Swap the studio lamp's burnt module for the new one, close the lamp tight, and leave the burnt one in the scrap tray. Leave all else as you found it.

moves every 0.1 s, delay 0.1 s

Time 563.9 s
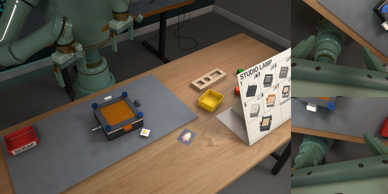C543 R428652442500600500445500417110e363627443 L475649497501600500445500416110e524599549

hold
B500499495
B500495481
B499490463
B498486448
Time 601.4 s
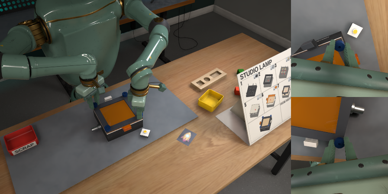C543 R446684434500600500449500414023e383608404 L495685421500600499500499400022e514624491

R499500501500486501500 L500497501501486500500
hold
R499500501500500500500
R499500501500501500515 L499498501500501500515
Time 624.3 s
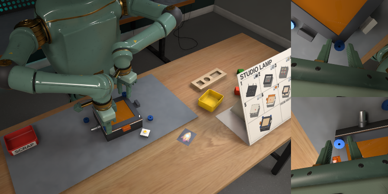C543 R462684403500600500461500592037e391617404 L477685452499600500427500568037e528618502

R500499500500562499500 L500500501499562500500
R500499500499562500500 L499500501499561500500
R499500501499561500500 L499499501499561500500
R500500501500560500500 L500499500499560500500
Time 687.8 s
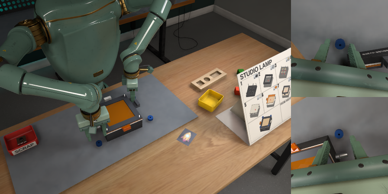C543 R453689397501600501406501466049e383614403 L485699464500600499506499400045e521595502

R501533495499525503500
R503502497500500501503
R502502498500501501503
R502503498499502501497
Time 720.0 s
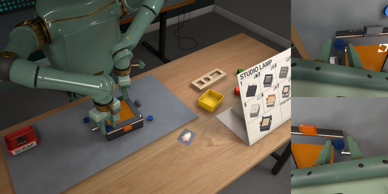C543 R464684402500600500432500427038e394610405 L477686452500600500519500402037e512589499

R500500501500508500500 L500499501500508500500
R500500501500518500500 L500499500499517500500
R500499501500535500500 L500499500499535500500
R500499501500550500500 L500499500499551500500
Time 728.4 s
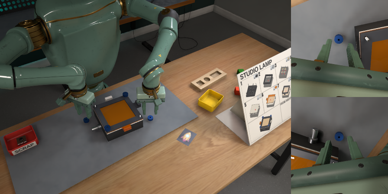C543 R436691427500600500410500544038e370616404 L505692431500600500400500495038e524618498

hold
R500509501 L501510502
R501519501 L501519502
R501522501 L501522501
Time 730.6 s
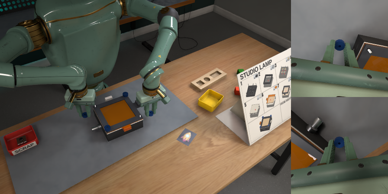C543 R436689427501600500400501492023e371612404 L506692431500600500416500446022e524615498

R504470503500448501500e503477505 L499470500501449500500e494475503
R511476509500448500500e512479504 L496473498500448501500e491476499
R518486515500449500500 L490480492500449500500e488488494
R521493516500456500500 L484487485501450500500e482499487
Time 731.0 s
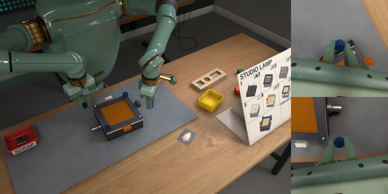C543 R438677429500600500433500426023e372603406 L505680431500600500475500403022e521605498

R518498514500468500500 L478496480501451501500
R511499510500481500500 L477499480500457500500
R504500505500492500500 L482499485500468500500
L489499491500481500500
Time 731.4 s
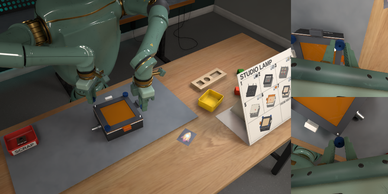C543 R446675434500600499476499403023e382599407 L497677423500600501542501409022e511605492

L495500497500492500500
R500499500
L500499500
hold
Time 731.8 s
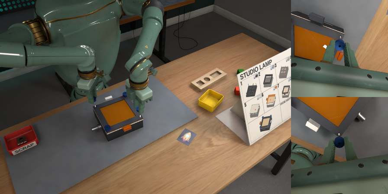C543 R446675434500600500477500403023e382599407 L495677421500600501558500418022e507605490

hold
R500507501 L501508501499500500500
R501515501 L502516501
R501517501 L502518501
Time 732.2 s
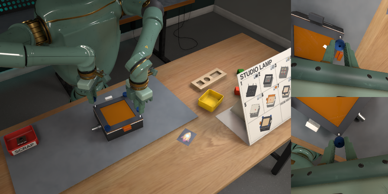C543 R446676434500600500477500403023e383599407 L495678421500600500558500418022e507605490

R500514501 L501514500
R500511501 L500510501
R500508501 L500507501
R500504501501499500500 L500504500
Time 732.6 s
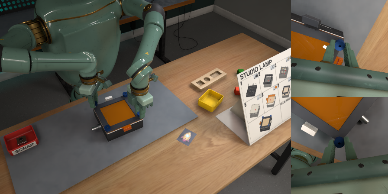C543 R446683434500600499477499403023e385603406 L495684421500600500558500418022e508609489

R499501501
hold
hold
R499501501500508500500 L501502500500508500500
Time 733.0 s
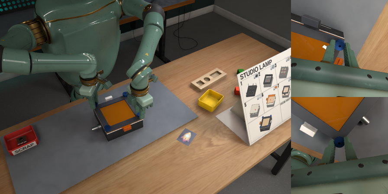C543 R446683434500600500478500402023e385603406 L495685421500600500558500418022e508609489

R500501501500519500500 L501502500500518500500
R500501501501536500500 L501502500500536500500
R500501501501551500500 L501502500499551500500e505509500
R499501500500559500500 L501502500499559500500
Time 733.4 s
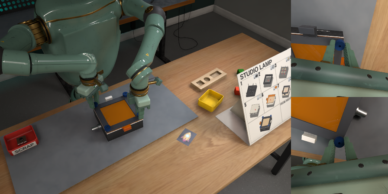C543 R446683435500600500444500417023e385605405 L495685421500600500524500403022e509611489

R499501500500562500500 L501502500499562499500
R499501500500562500500 L501502500499562499500
R499501500500562500500 L501502500498562500500
R499501500500563500500 L501502500498562500500
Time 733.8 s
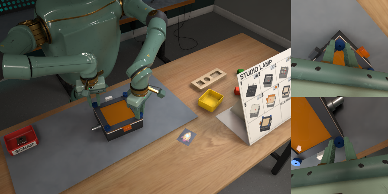C543 R447683435501600500401501490023e384609404 L495685421500600501441501420022e511616490

R499501500500562500500 L501502499498562500500e504512501
R498501500500562500500 L501502499499562500500
R498501500500561500500 L501502499499561500500
R498501500500562501500e498510498 L500502499498561500500
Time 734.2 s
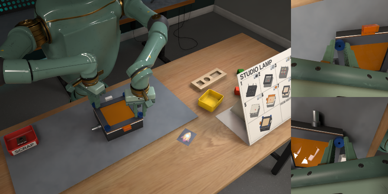C543 R447683435501600500429501571023e383614403 L495685421500600501400500495022e513621490

R498501500501563501500 L500502499498562500500
R497501500501561500500 L500502500498561501500
R497501501500562500500 L499502500499562501500e501511501
R497501501500561501500 L499502500499561500500
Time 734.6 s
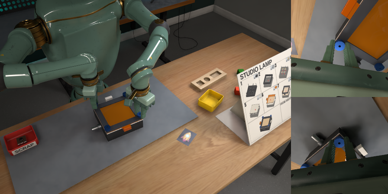C543 R447683434501600500511500599023e382618403 L495685421500600500433500574022e514627490

R497501501501562501500 L499502500499562500500
R498501502501562501500 L499502501499562500500
R498501502501562501500 L499503501499561500500
R498501502501562500500e500511501 L499503501499562501500
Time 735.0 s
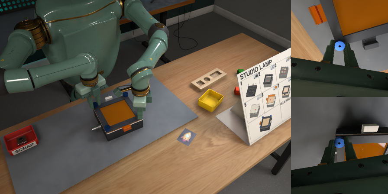C543 R447684434501600500584500554022e381624403 L495685421500600500515500599022e514631490

R499501502501562500500 L499503502498563501500
R499501502501561500500 L499503502498562501500
R499500502500561500500 L499503502499561501500e500509501
R500500502500562500500 L499503502499562500500
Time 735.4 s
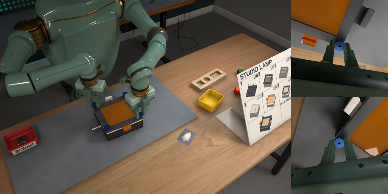C543 R446684434500600500595499469022e381629403 L495685420500600500586500550022e513635490

R500500502501558500500 L499503503499558500500
R500500502500537500500 L500503503499537501500
L500503503500515501500
hold
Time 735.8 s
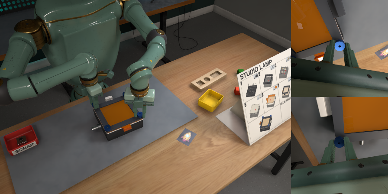C543 R446684434500600500556500417022e381634403 L495685420500600499599499487022e512638490

hold
R501500501500493500515 L500503502501493501515
R501500501500482500500 L500503502501482501500
R501500501500464500500 L500501502501464500500
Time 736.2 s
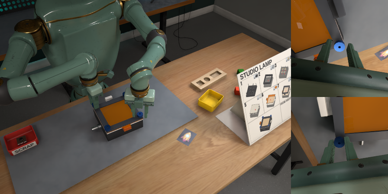C543 R446684434500600500562500421037e381634403 L495686421500600500600500494037e512638490

R500500501500449500500 L500498501501449500500
R499499500500441500500 L499498500501441500500
R499499501501439500500 L500499500501439500500
R499499501501440500500 L500500500501439500500
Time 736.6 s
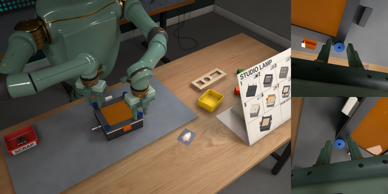C543 R446684435500600500599500484037e382630403 L495685421500600500578500563037e513636491

R500500500500440500500 L500499501501439500500
R500500500500439499500 L500499501501439500500
R500499501500439500500 L500499500501439500500
R499499501500439500500 L499499500501439500500e500486499
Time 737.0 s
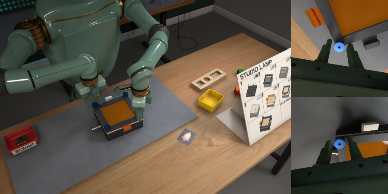C543 R446684434500600500575500566037e382624402 L495686421500600500501500600037e514632491

R500500500500439500500 L499499500501439500500
R499500500501439500500 L500499501501439500500
R499499500501440500500 L500499501501440500500
R500499500500440500500 L500499500501440500500
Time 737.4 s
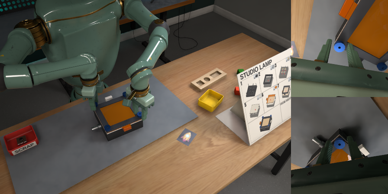C543 R446684435500600500496500600037e382619403 L495686421500600500423500563037e514627490

R500499501500439499500 L499499500501440500500
R500500501500439500500e501486501 L499499500501439501500
R499500501500439500500 L499499500500439500500e498485500
R500499500500440500500 L500499500501440500500
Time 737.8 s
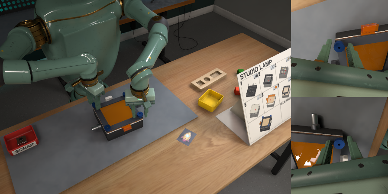C543 R446684434500600500420500560037e383614403 L495686421500600500402500480037e513623490

R499499501501439500500 L500499501501439500500
R499500500501439500500 L499499501501439501500
R500500500500439500500 L499499500500439500500
R500499500500439500500 L499499500500439500500e494485498
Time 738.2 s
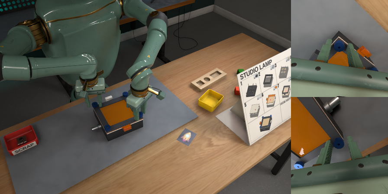C543 R446684434500600500403500476037e383609404 L495685421500600500453500412037e512617490

R499499501500438500500 L499499500501439500500
R500499501500439500500 L500499500501439501500
R500500501500444500500 L500499500500443501500
R500499500500464500500 L500499501500464500500
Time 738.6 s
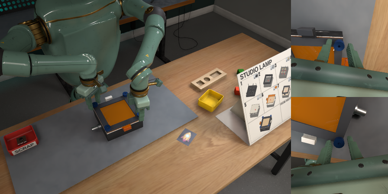C543 R446684435500600500458500409037e384605405 L495685421500600500540500408037e509612489

hold
hold
hold
R500500501500508500463 L500500501500508500463
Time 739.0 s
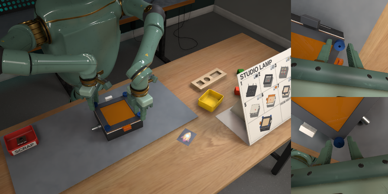C543 R446684434500600500478500403037e385604405 L495685421500600500558500418037e509610489

R500500501500518500500 L500500501500518500500
R500500500500536500500 L500500500499536500500e503505500
R500500500500551500500 L500500500499551500500
R500500500500560500500 L500500500499560500500
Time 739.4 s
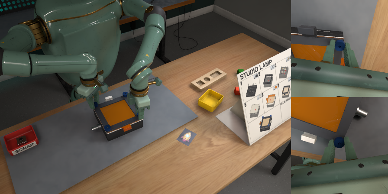C543 R446684435500600500444500417023e384605405 L495685421500600500524500403022e509611489

R500500500500561500500e500507499 L501500500499561500500
R499500500500561501500 L501500500498560500500
R499500499499561501500 L501500499498561500500e505511502
R499500499499560501500 L501500499498561500500
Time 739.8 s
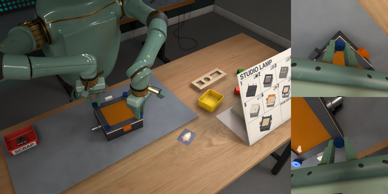C543 R447684435500600500400500491023e384609404 L495685421500600500440500420022e512617490

R499500500500561500500 L500500499498561500500
R498500500500561500500 L500500499499560500500
R498500500500561500500 L500500499499560500500
R498500501500561501500 L500500500499561500500
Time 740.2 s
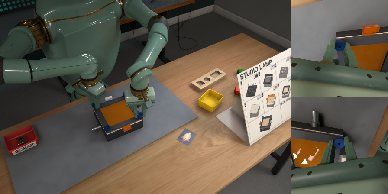C543 R447684434501600500430500571023e383613404 L495685421500600500400500496022e513622490

R499499501500561501500 L500500500498562501500e503510501
R498499501500561500500 L500501500498561501500
R498499502500561500500 L499501500499561500500
R498499502500562500500 L499501500499561500500
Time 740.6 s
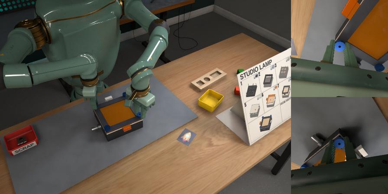C543 R447684434501600500511500599023e382618403 L495685421500600500433500575022e514626490

R498499502500561501500 L499501501498561500500
R499499502500561501500 L499501501498561500500
R499499501500561500500 L499501501499561500500
R499499501500561500500 L499501501499561500500e499509500
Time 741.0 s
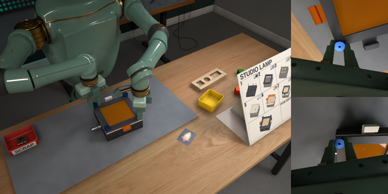C543 R446684434500600500584500554022e381624403 L495685420500600500516500599022e513632490

R499499501500561500500e499511500 L499501502498562501500
R500499502500561500500 L499501502498562501500
R500499502500560500500 L500501502499561500500
R500499501500560500500 L500501502499560500500
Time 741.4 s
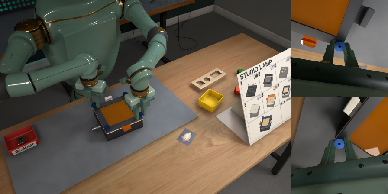C543 R446684434500600500595500468022e381629403 L495685420500600500587500549022e513635490

R500499501500557500500 L500501502499557501500
R500499501500537500500 L500501502499537501500
R500499501500514500500 L500501501499514501500
hold
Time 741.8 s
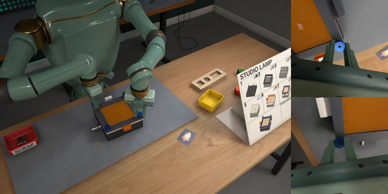C543 R446684434500600500556500417022e381634403 L495685420500600500599500487022e511639490

L500501501500500500500
hold
R501499501500498500515 L501501502500498500515
R501499501500492500500 L501501502500492500500
R500499501500482500500 L500501501500482500500
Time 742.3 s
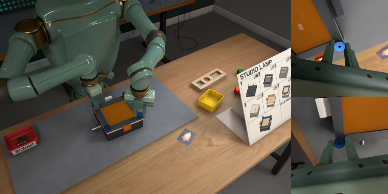C543 R446684434500600500557500418038e381635403 L495686421500600500599500488037e511639490

R499500501500465500500 L499499500501464500500
R499500501500449500500 L499499500501448500500
R500499500500440500500 L500499501501440500500
R500499501500439500500 L500499501501439500500e504488501
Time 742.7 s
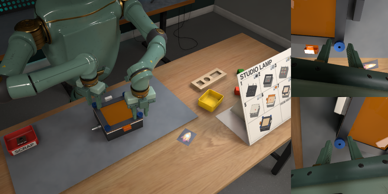C543 R446684434500600500593500462037e381631403 L495686421500600500590500544037e512637490

R500499501500440500500 L500498501501440500500
R499499500500440500500 L500499501501440500500
R500500500501439500500 L499499501501439500500
R500500501501440500500 L500499500501440500500
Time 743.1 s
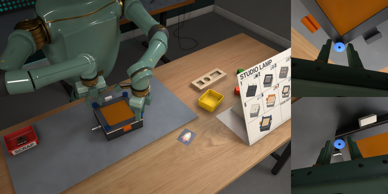C543 R446684434500600500588500548037e382625403 L495686421500600500522500597037e514633491

R500499501500440500500 L500499500501440500500
R499499500500439499500 L500499501501438500500
R499499500500439500500 L499499501501439500500e500486500
R499499500500439500500 L499499500501439500500
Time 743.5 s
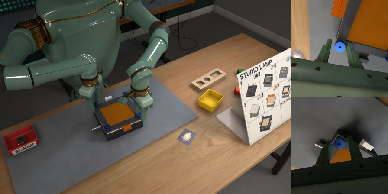C543 R446684434500600500519500598037e382620403 L495686421500600500439500579037e514629491

R500499501500439500500 L499499500501439500500
R500500501501440500500 L500499501501440501500
R500500500501439500500 L500499501501439501500
R500499500500438500500e503487502 L500499501501439500500
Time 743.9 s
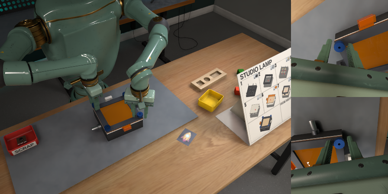C543 R446684434500600500435500576037e383615403 L495686421500600500400500502037e514624490

R500499501500440500500 L499499501501440500500e497485499
R499499501500439500500 L499499500501439500500
R499499500501439500500 L500498500500439500500
R500500500501440500500 L499499501500440500500
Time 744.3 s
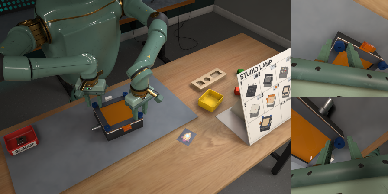C543 R446684434500600500400500497037e384610404 L495686421500600500435500424037e513618490

R501500500500439500500 L500499501501439501500
R500500501500440500500 L500499500501440501500e493486498
R499499501500439500500 L500499500501439500500
R499499501500443500500 L499499500501443500500
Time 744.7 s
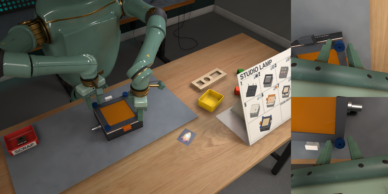C543 R447684434500600500439500421037e385606405 L495686421500600500518500402037e511613490

R500499500500464500500 L499499501500464500500
hold
R500499501500498500500
hold
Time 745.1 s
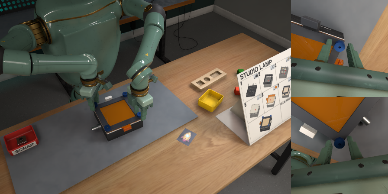C543 R447684434500600500478500403037e385604405 L495686421500600500558500419037e509610489

R500499500500502500463 L499500500500502500463
R500500500500508500500e499498500 L499500500500508500500
R500500501500518500500 L500500501500517500500
R500500501500535500500 L500500501500535500500
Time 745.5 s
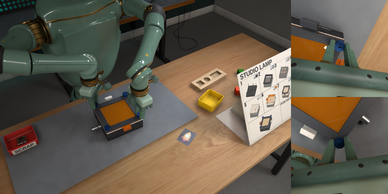C543 R447684434500600500470500405023e385604406 L495686421500600500551500414022e509610489

R500500501500551500500 L500500501499551500500
R500500501500560500500 L500500501499560500500e506511501
R500500501500561500500 L500500501499561500500
R500500501500561500500 L500500500499561500500
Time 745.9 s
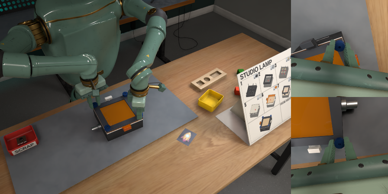C543 R447684434500600500414500449022e384607405 L495686421500600500481500402022e511614490

R500500501499561500500 L500500500499561500500
R500500501499561501500 L500500500498561501500
R500500501500561500500 L500500500498561501500
R500500501500561500500 L500500500499561501500e503510502
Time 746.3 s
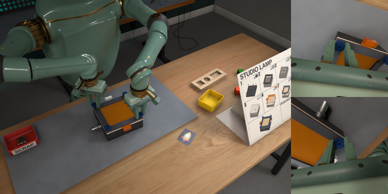C543 R446684434500600500406500535022e383611404 L495686421500600500411500453022e513620490

R500500501500560500500e499507499 L500500500499561501500
R500500501500560500500 L500500500499561501500
R500500501500561500500 L500500501499561501500
R500500500500562500500 L499500501498561501500
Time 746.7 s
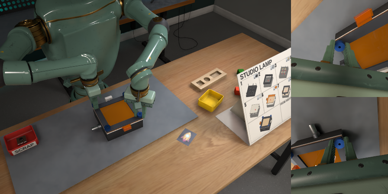C543 R446684434500600500468500595022e383615403 L495686421500600500408500540022e514624490

R500500500500561500500 L499500501498560501500
R500500500500561500500 L499500501499561500500
R500500500500562500500 L499500501499562500500
R500500500500561500500 L499501501499561500500e499509500
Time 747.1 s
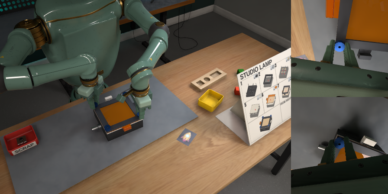C543 R446684434500600500553500585022e382620403 L495686421500600500472500596022e514630491

R500499500500561500500 L499501500499561500500
R500499500500560500500 L499501501498561500500
R500499500500561500500 L499501501498561501500
R500499500500561500500 L499501501499561501500
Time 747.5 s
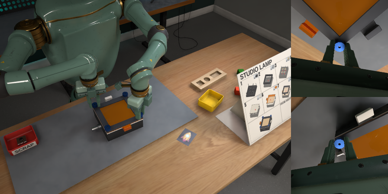C543 R446684434500600500599500512022e381626403 L495686421500600500557500582022e513634490

R500499501500561500500 L499501501499561501500
R500499501500561500500 L499501501498561501500
R500499501500556500500 L499501501498556501500
R500499501500536500500e502505501 L499501501499537501500
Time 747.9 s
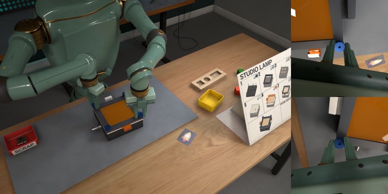C543 R446684434500600500572500431022e381633403 L495685421500600500600500508022e512638490

R500499501500513500500
hold
hold
R500499501500492500515 L499501501500492501515
